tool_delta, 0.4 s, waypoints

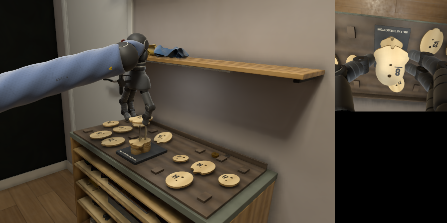R -101 276 853, 1 100 1, -73 0 68, 62, tips 0 -43 177, 15 42 178, -15 41 178. Base. Camera 441, 1 28 96, 100 -4 0

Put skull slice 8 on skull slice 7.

R500500509500500500485t500514498i500488498m500489498 B500500500
